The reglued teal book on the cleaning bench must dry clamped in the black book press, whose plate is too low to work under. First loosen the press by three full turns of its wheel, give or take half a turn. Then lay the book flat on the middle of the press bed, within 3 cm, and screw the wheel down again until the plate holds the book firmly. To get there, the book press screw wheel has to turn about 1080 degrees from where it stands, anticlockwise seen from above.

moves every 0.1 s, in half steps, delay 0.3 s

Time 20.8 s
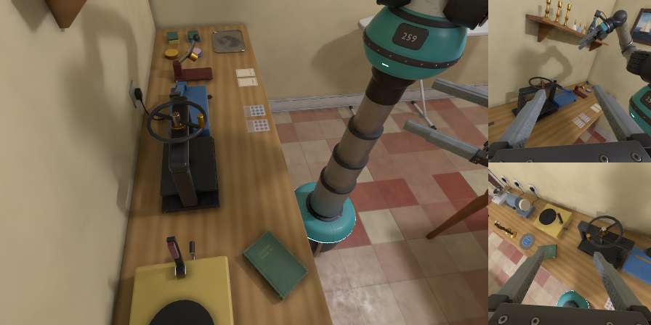C553 R502555410464574444445531577080e532542502 L573568336427508568562465570080e663597332

hold
R488522492504502500500
R471556481510506498500
R460578471512508497500
R457582469514508498500
R458580472514508498500
R458580472514508498500
R457582469514508498500
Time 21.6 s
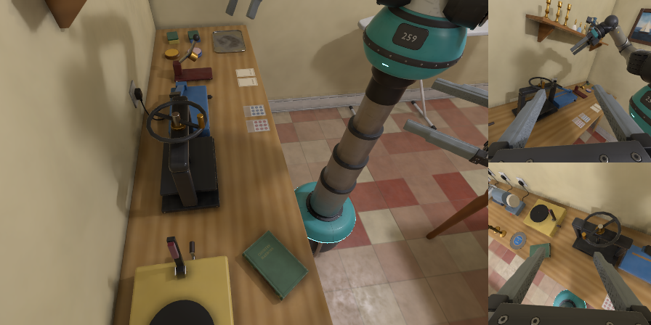C553 R494570404463580453449525582080e525541497 L572568336427508568562465570080e663597332

R456582471516510498500
R456580471516510498500
R456580471514508498500
R456580471514508498500
R458580472516508498500
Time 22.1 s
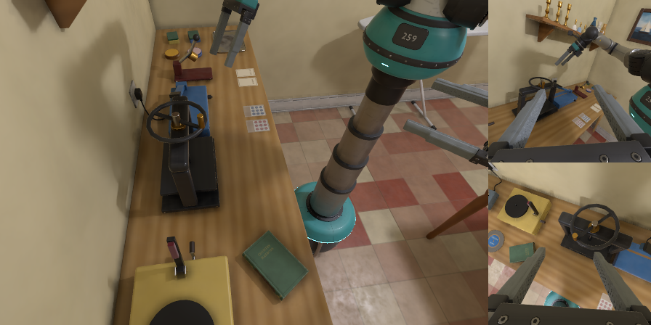C553 R483590397462586466456515588080e513546486 L572568336427508568562465570080e663597332

R459580470516508498500
R457580469514508498500
R468558479511508500500
R486524492
R498504499
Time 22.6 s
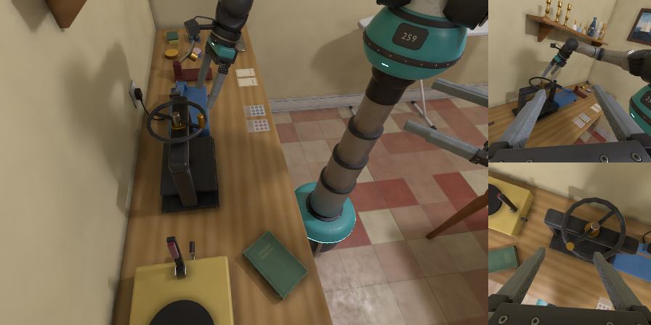C553 R472612389463591482463503593080e503560469 L573568336427508568562465570080e663597332

hold
R500500500500500500460
R496514500500500500460
R493540501500500500460
R492552503500500500460e502508501
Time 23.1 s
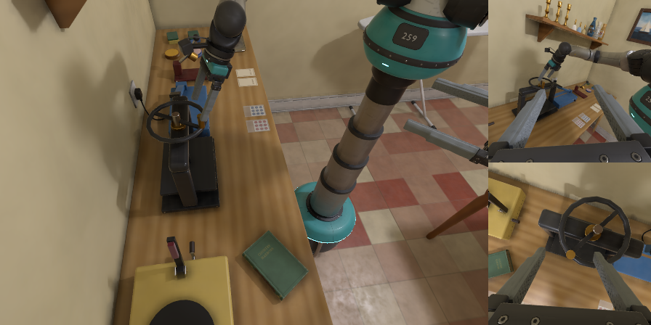C553 R469617387462592486466500594079e501566462 L573568336427508568562465570080e663597332

R495548502498500499460e502506501
R498542499498500499468e501506498
R500540500e502512496
R501528498e502510496
hold
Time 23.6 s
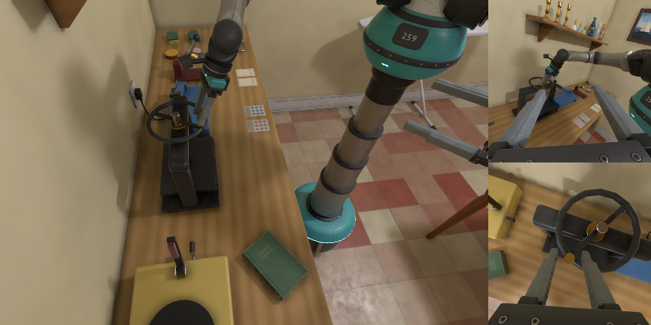C553 R467629388463592486466500594030e502568462 L573568336427508568562465570080e663597332

hold
R502508505
R511508525499500497497
R517508549
R509508581502502496500
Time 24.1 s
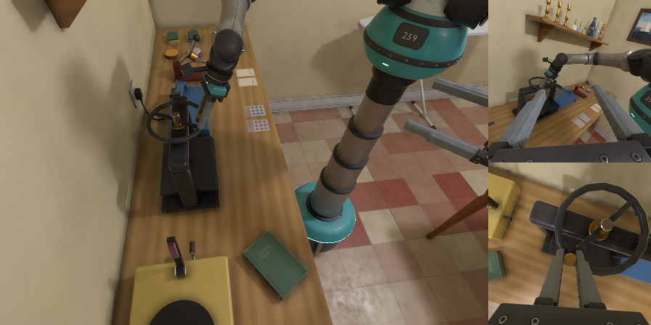C553 R467632388462591486466500594018e502569462 L573568336427508568562465570080e663597332

R491508601
R462508604
R437506590
R415506571500502500500
R400504547499502502500
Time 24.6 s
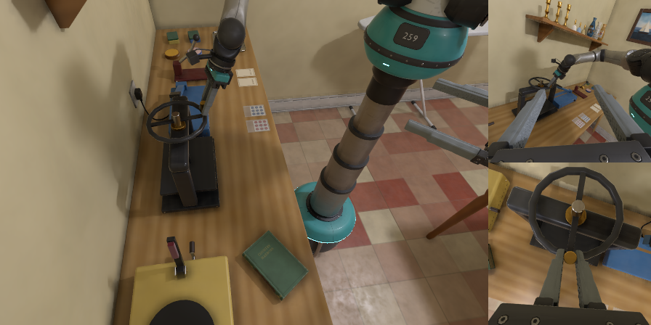C553 R467632405462591486465500594018e505561474 L573568336427507568562465570080e663597332

R393504518498502504500
R392502491498500504500
R399500461498500504500
R412498438499502506508
R432498417499502506507
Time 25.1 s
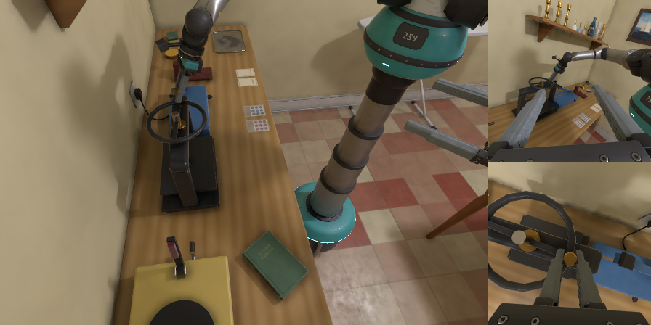C553 R443633417461591486466500594018e507557477 L573568336427508568562465570080e663597332

R454496402
R485496392498500504500
R513496389e493510424
R546496398
R568496412
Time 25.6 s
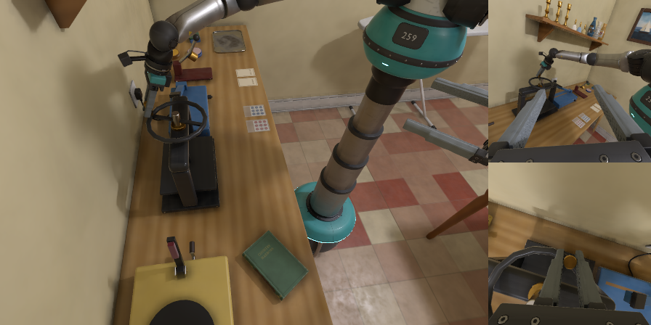C553 R426633395459590485466500594018e500572449 L572568336427508568562465570080e663597332

R588496437500500500500
R600498458501500498500
R606498489502500496500
R608498514500500496500
R598500545501500494500
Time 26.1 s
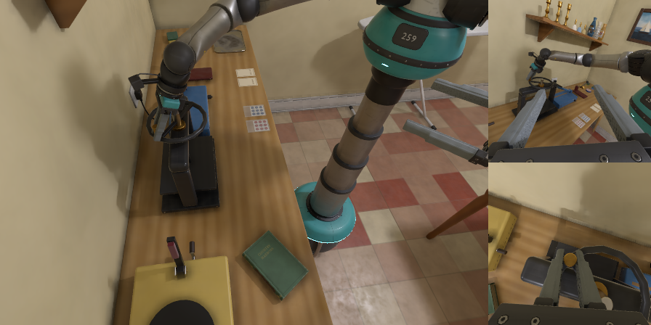C553 R441633376459590485466500594018e500573442 L572568336427508568562465570080e663597332

R586500567501502492500
R563500590501502492500
R539502603
R505502610502502495500
R478502611
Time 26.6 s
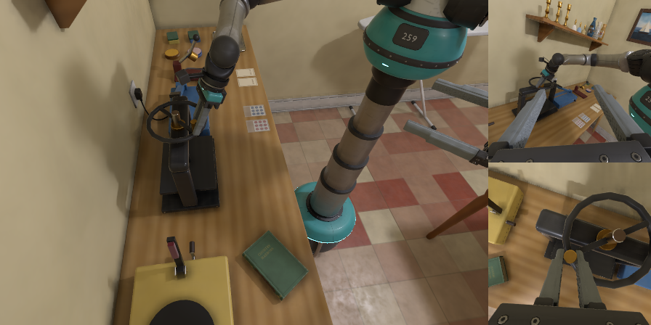C553 R468633387461591485465500594018e502569462 L573568336427507568562465570080e663597332

R448502601501504498500
R426502585
R406502563498504504500
R393502537
R389502507498502504500
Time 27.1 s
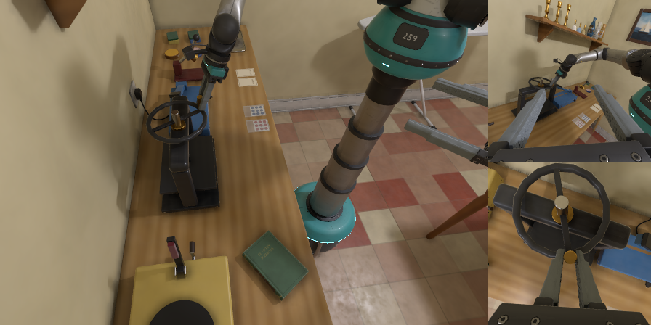C553 R463633411463592486465500594018e507557477 L573568336427507568562465570080e663597332

R392500482499502506500
R402500454
R415498435499500506500e472548412
R443498432
R469496442
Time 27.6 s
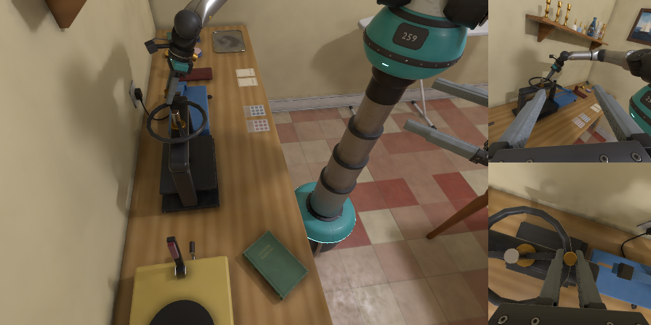C553 R435633413461591486466500594018e504564469 L573568336427508568562465570080e663597332

R487496466500500504500
hold
hold
hold
R496496474
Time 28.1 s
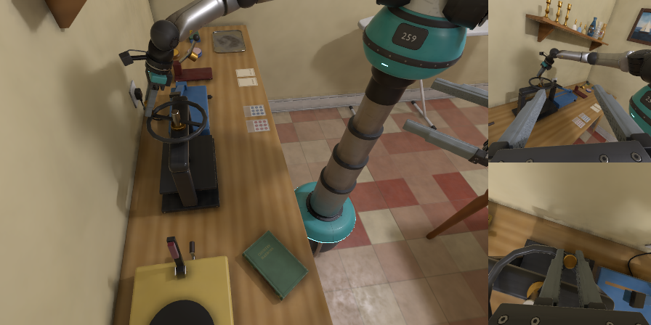C553 R427633401459590485466500594018e500569455 L572568336427508568562465570080e663597332

R493496447501500503500
R507496416
R528496403
R555496407
R578498424500500500500
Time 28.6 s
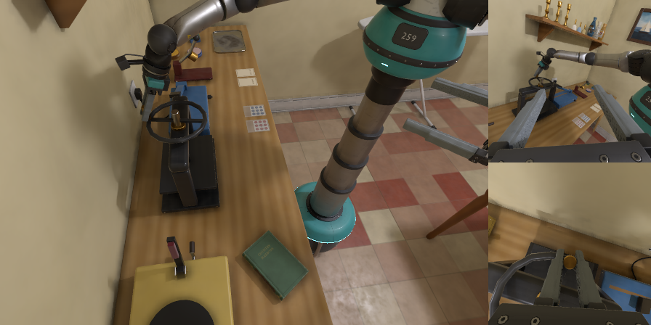C553 R426633392459590485466500594018e500571447 L572568336427508568562465570080e663597332

R596498449
R605500473501500498500
R608500503502500495500
R606502528501500494500
R593502557501502494500
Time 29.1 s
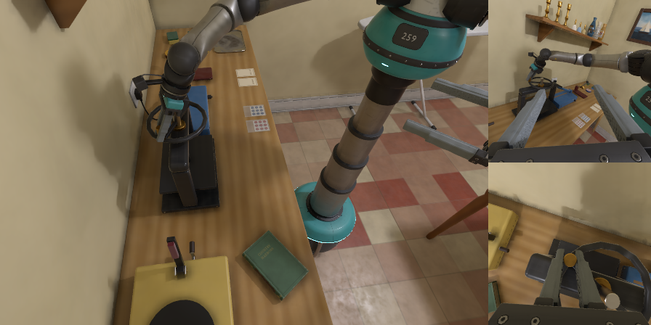C553 R446633375459590485466500594018e500574444 L572568336427508568562465570080e663597332

R578502579503502493500
R550504597501502492500
R523504609501502492500
R489504616
R462504608
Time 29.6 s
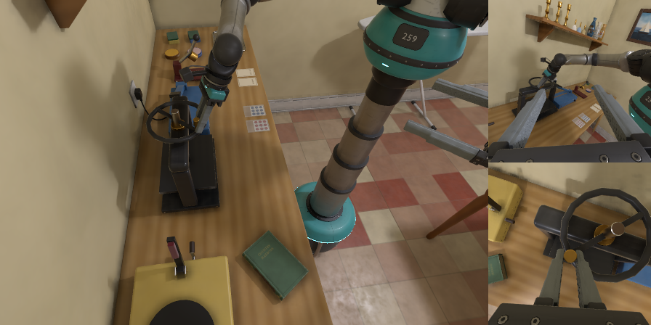C553 R469633389461591485465500594018e503568464 L573568336427507568562465570080e663597332

R433504595
R413504575500504500500
R399504549498502504500
R390504525
R391502494498500505500
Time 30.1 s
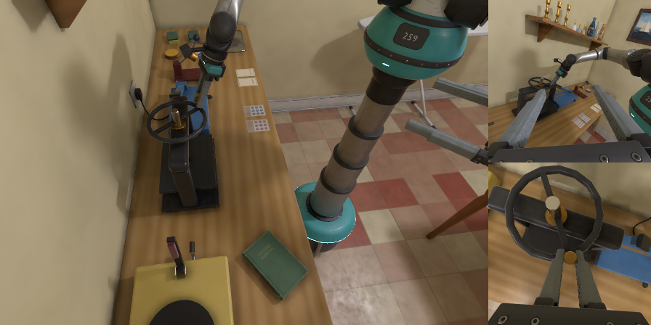C553 R459632414463592486465500594018e508555479 L573568336427507568562465570080e663597332

R396500468499502506500
R408500441499502508500e468552415
R424498420e472544402
R452498402499500506500
R479496392499500506500
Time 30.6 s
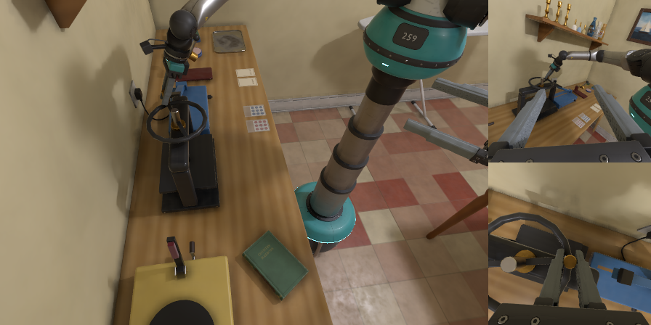C553 R434633413460591485466500594018e504563471 L573568337427508568562465570080e663597332

R512496387
R540496393
R567496410
R586498431500500500500
R598498459501500498500
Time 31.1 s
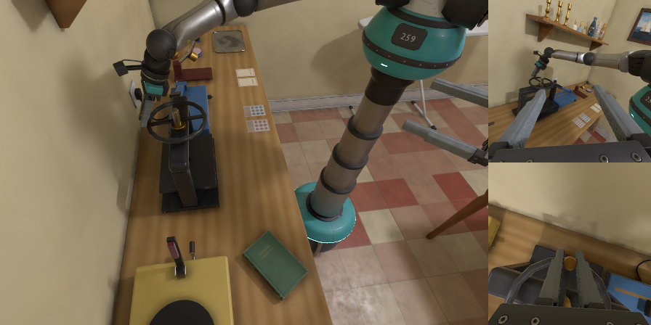C553 R427633387459590485466500594018e500571446 L572568336427508568562465570080e663597332

R608500481502500496500
R607500511
R602500537502502495500
R588500564501502492500
R569502580
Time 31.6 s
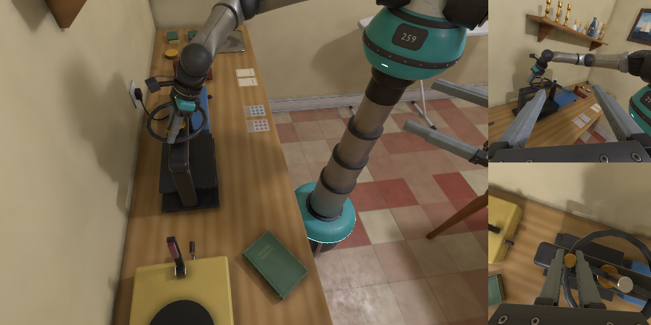C553 R451633375459590485466500594018e500573445 L572568336427508568562465570080e663597332

R541502580501502494500
R516502567
R501502542502502496500
hold
hold
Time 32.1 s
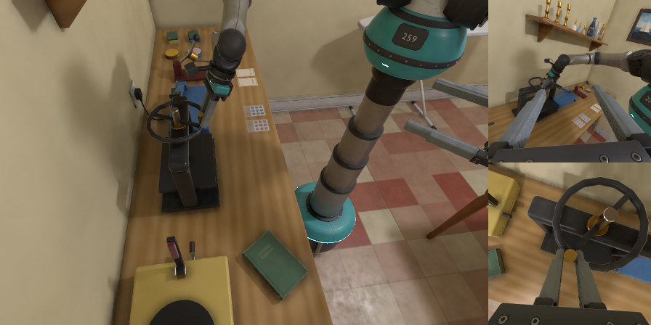C553 R469633391462591485465500594018e502568464 L573568336427507568562465570080e663597332

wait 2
L499502502
L497506501
Re499500502 L498508499e500508500
L498512499e498512499
R492500503e499508502 L500512500e500514500
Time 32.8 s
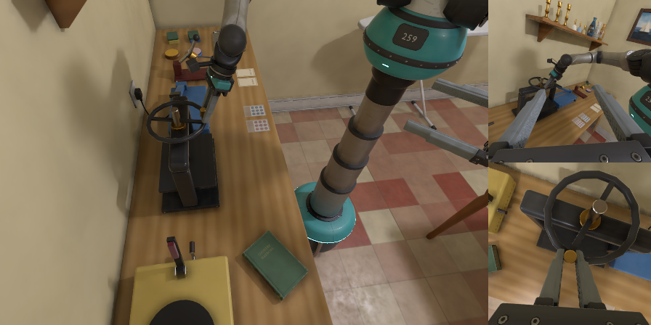C553 R469633394462592486465500594018e503565468 L573569336427508568562465570080e663597332

Re501512503 L499514502e500516500
Re501514503 L499518502e500520500
Re501514503 L497522501e500522500
Re501516503 L498524499e501524498
Re501518503 L498526499e501526498
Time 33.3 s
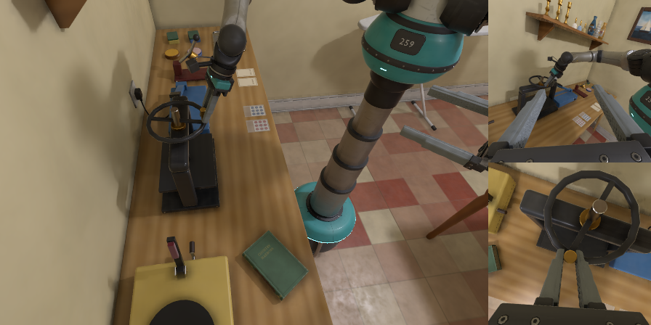C553 R470633394463592487465500594018e503567468 L573572336427508568562465570080e663600332

Re501520503 L498528499e500528500
Re499520502 L497528501e500530500
Re499524502 L499532502e500532500
Re499526502 L499534502e500534500
Re499528502 L500536500e500536500
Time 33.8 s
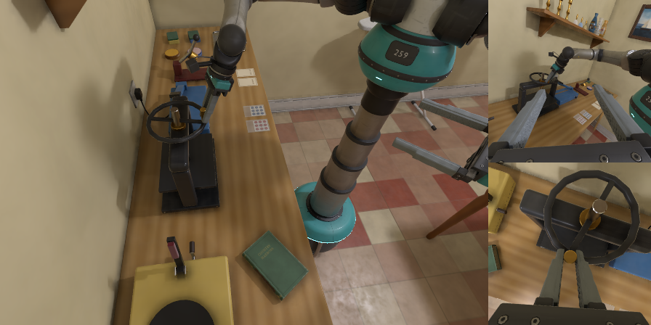C553 R470633395463592487465500594018e503573469 L573580336427507568562465570080e663609332

R490500502499502502500e500530500 L498538499e500538500
Re498532499 L498540499e500540500
Re498532499 L497540501e500542500
Re499534497 L497542501e500542500
Re497534497 L497542501e500542500
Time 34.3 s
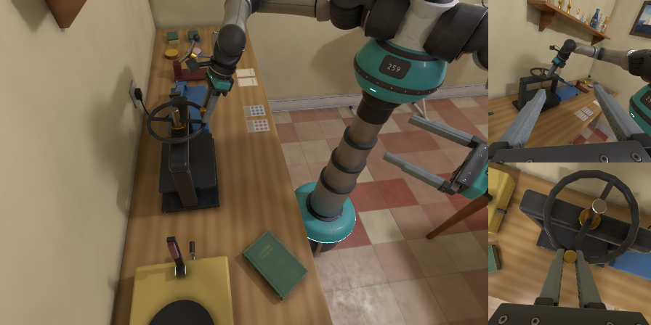C553 R470633395463592487465500594018e503581469 L573590336427507568562465570080e663619332

R488498501e498536495 L500544500e500542500
Re496536494 L500546500e502542501
Re497536492 L498546499e501544503
Re497536492 L497546501e499544502
Re495536491 L497548501e501544503
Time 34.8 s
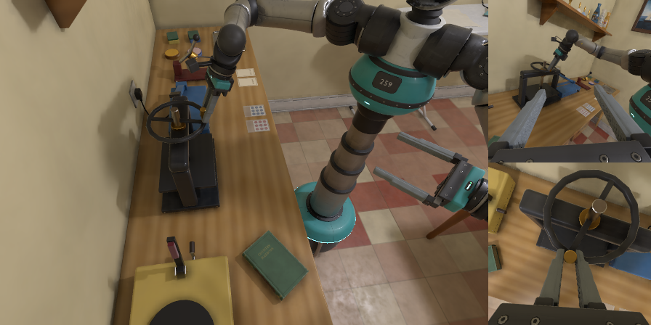C553 R470633395464592486465500594018e502591468 L573602336427507568562465570080e663631332

R487498501e496536489 L497546501e502542501
Re496534489 L498544499e500542500
Re495536487 L498542499e500542500
Re495536487 L497542501e500542500
R486498502500502504500e496534485 L497542501e500542500
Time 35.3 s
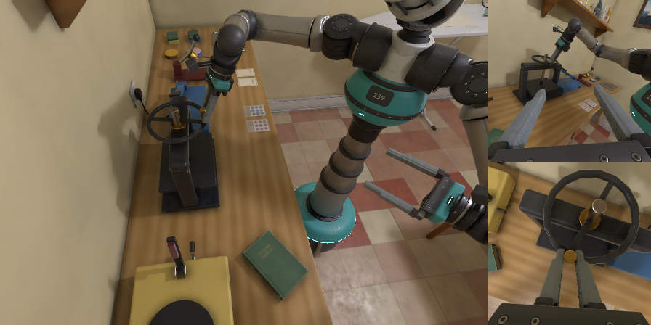C553 R470633395464592486465500594018e502599466 L573614336427507568562465570080e663640333

Re494534484 L497542501e500542500
Re495534482 L498540499e500540500
Re495532482 L498540499e500540500
R486498502e494530480 L496542500e500540500
Re496528480 L496540500e500540500
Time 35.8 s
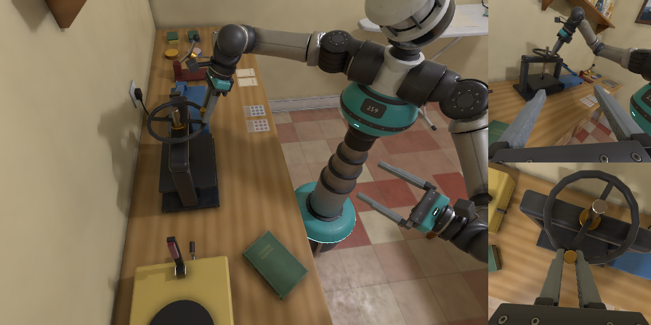C553 R470633394464592486465500594018e500610461 L573626336427507568562465570080e663654333

Re496520485 L498540499e500540500
R486498502e498512490 L498540499e500540500
Re501506494 L497540501e500540500
Re501504494 L497536501e501538498
R485498504501504503500e502506495 L497534501e499538497
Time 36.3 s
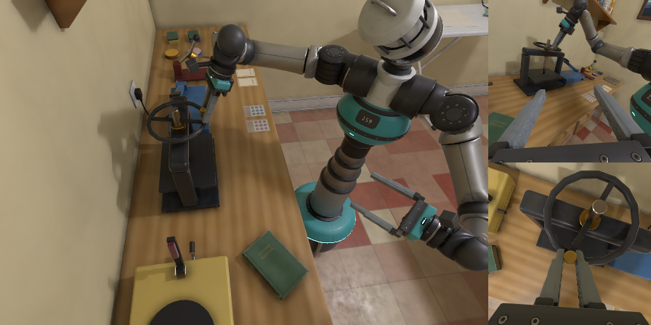C553 R470633394464592486465501594018e499617457 L573637336427507568562465570080e663665333

Re503506493 L497532501e499538497
Re502506495 L497532501e499536497
Re504504495 L497528501e499530497
Re503502497 L497526501e500526500
Re503502497 L497524501e500524500
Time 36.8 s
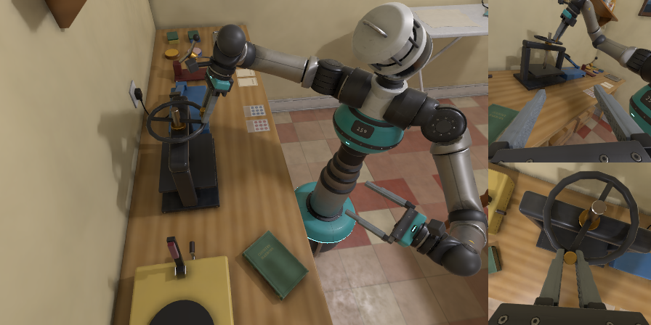C553 R470633394464592486465501594018e499619455 L573646336427507568562465570080e663675332

R487500505e503502497 L498524499e500522500
Re503500497 L498520499e500518500
Re503500499 L497516501e500516500
L497514501e500514500
L497512501e500512500
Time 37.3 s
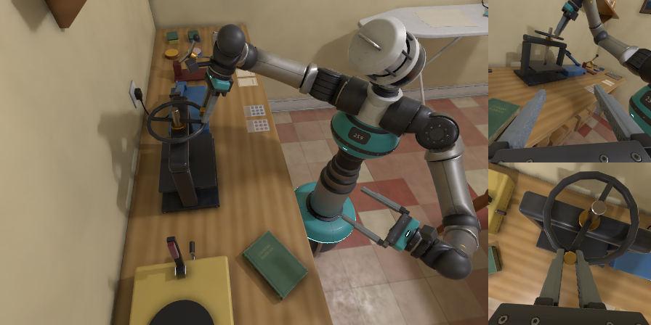C553 R470633394464592486465501594018e500620455 L573653336427507568562465570080e663681332

L497510501e500508500
L497506501
hold
hold
L479512493496490489500
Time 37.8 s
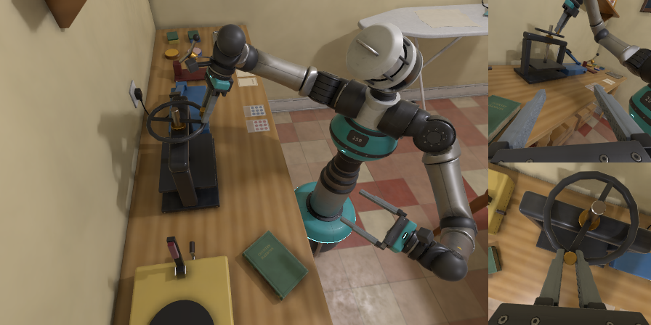C553 R470633394464592486465501594018e501620454 L573655336427507568562465570080e663684332

L463522485494480480500
L457526483492476474500
L457528483492476474500
L458526481492474474500
L458524481491474476500
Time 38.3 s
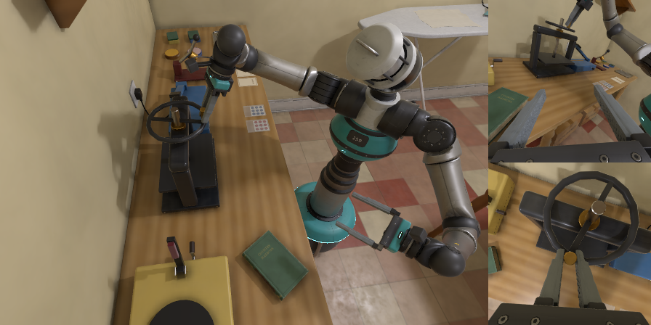C553 R470633394464592486465501594018e501620454 L567659334421519559549461578080e663681330

L460524482491476476500
L460526482494476475500
L463526481494474475500
L462524483491474476500
L462524483491476476500
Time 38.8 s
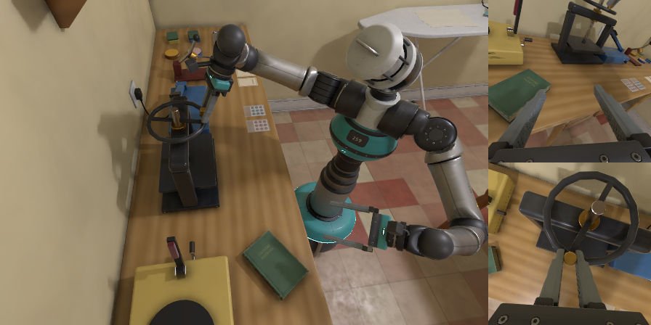C553 R470633394464592486465501594018e501620454 L556666329417541538520459589080e661675325

L462524483492476474500
L464524482492476474500
L464524482491476476500
L464526482493474477500
L464524484494474475500
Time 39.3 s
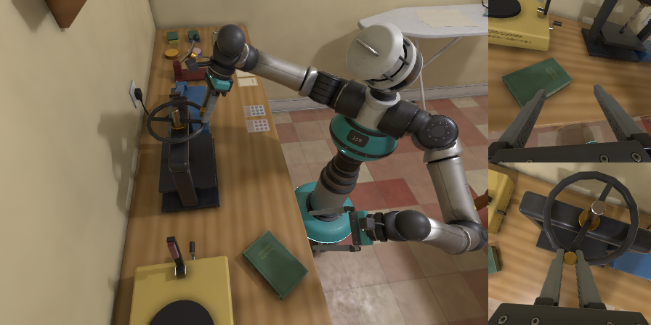C553 R470633394464592486465501594018e501620454 L546672324423562515490465593080e650669320

L465522484492476474500
L466522483492476474500
L466524483491476476500
L466524483491476476500
L468522483491476476500
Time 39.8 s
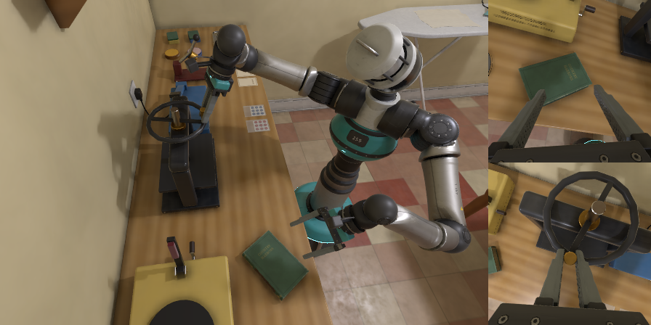C553 R470633394464592486465501594018e501620454 L538678319436577496464475590080e637666318

L467520485492476474500
L467520485492476474500
L471518487493478477500
L482512492495486487500
hold
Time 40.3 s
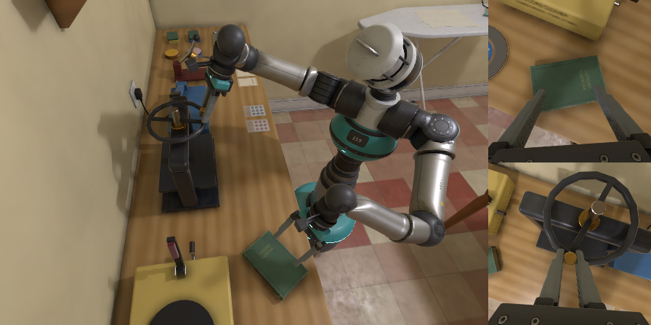C553 R470633394464592486465501594018e501620454 L529684314458588477441492580080e618659320

hold
L500500500498500499500
hold
L497502501500500500500
L496506500
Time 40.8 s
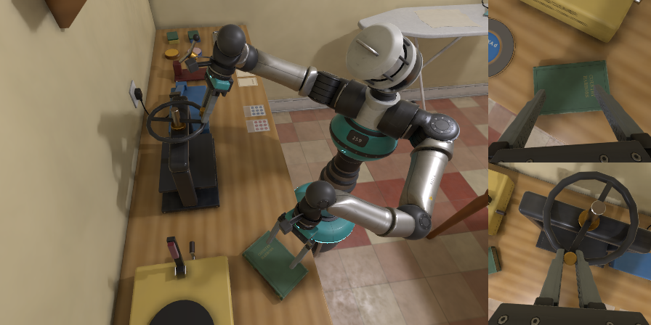C553 R470633394464592486465501594018e501620454 L526686312468590472434500575080e608656323

L488528492
L478552486
L477558483
L481550485
L485540489
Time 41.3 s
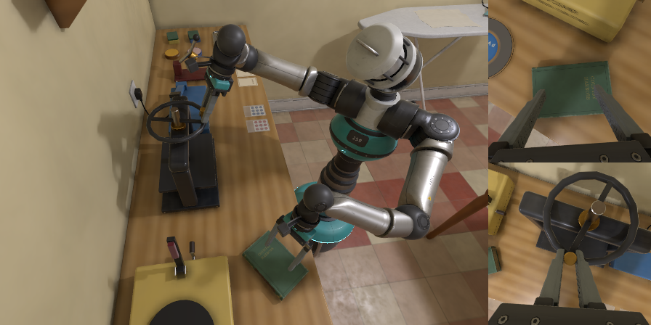C553 R470633394464592486465501594018e501620454 L525690311468590471434500575080e608657323

L488528492
L494518495
L497518497
L509518500499506497500
L521518503499514497500
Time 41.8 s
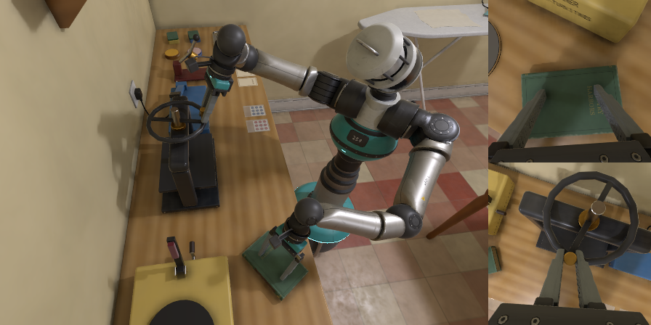C553 R470633394464592486465501594018e501620454 L521698308467590472434499575080e606660326

L539518507502522496500
L551518510502528495500
L554518511502530495500
L556518512503530493500
L556518512501532492500
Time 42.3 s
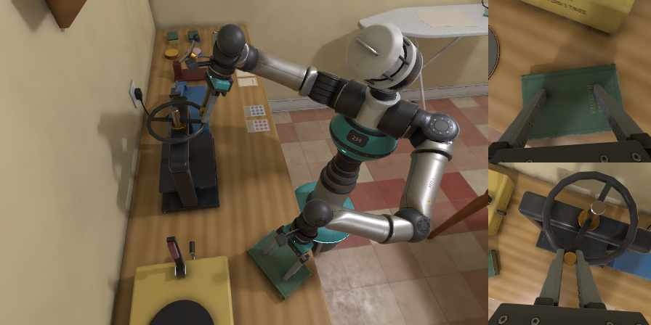C553 R470633394464592486465501594018e501620454 L526698309463589475443500582080e611662323

L556516512501532492500
L559516511501532492500
L556516512501532492500
L548516511501528494500
L538516508501520494500
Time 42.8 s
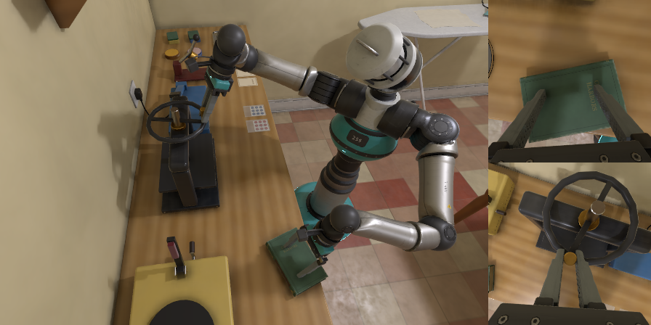C553 R470633394464592486465501594018e501620454 L539699312459590486469500595080e627664319

L524516504501512494500
hold
hold
L505476504514494502500
L504440506527490508500
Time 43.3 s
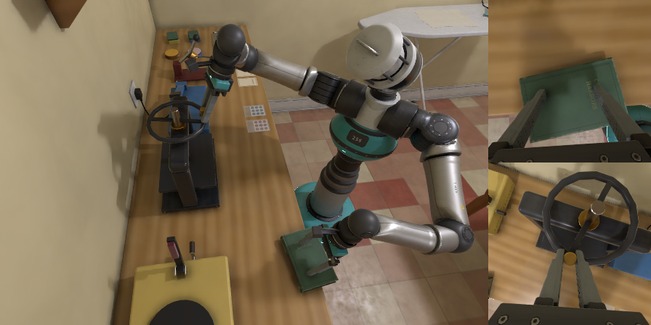C553 R470633394464592486465501594018e501620454 L547699314458590494486500599080e637663317

L504430502530488516500
L511454500532486517500
L518476499532486517500
L519486497532486517500
L521496498531486518500
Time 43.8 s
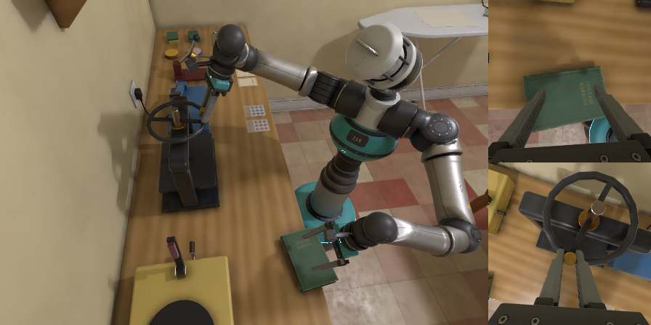C553 R470633394464592486465501594018e501620454 L549688315450587507480481596080e640661316

L521500496531486518500
L524500495532486517500
L524500495532486517500e546526519
Re502496501 L524500495529486518500
L524500495529488518500
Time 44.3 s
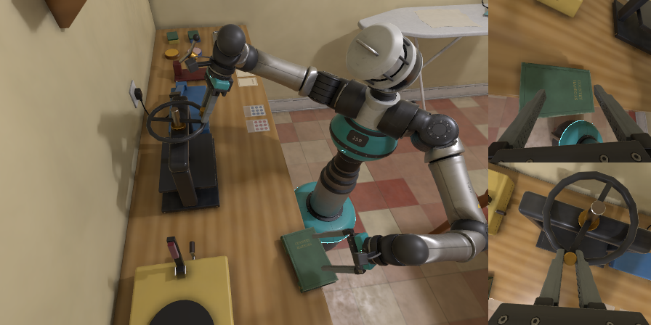C553 R470633394464592486465501594018e501620454 L556686314434570525474447580080e655667320

L523500493531488518500
L523502493532486517500
L523502493532486517500
L523506493531486518500
L521510492529486518500
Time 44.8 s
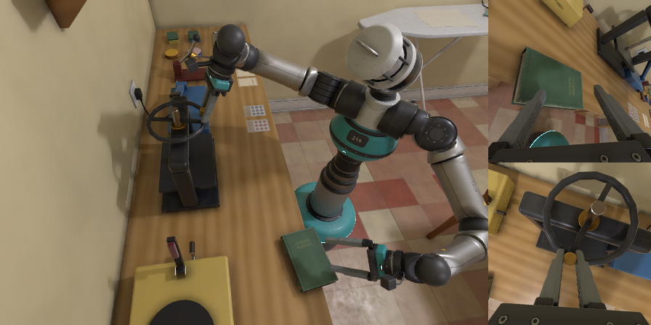C553 R470633394464592486465501594018e501620454 L562685313421551533476424560080e665671325

L520512494530486516500
L518518495532486517500
L515528496531488518500
L511542496529488518500
L506556496530486516500
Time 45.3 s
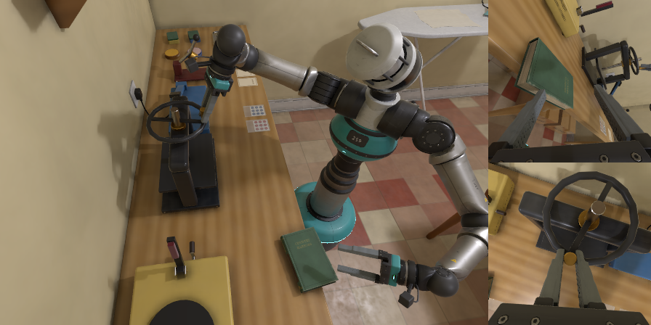C553 R470633394464592486465501594018e501620454 L569688311409525533485406529080e675678334

L501566498528488515500
L497566501525490513500
L497544501514492508500
hold
L497502501501500498500
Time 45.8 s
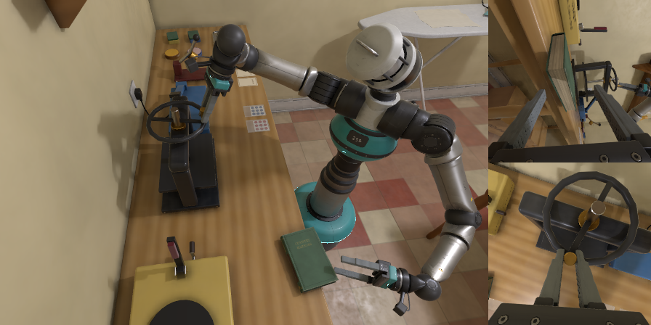C553 R470633394464592486465501594018e501620454 L571701310404504527498400504080e674688342

L497500501
hold
hold
hold
hold
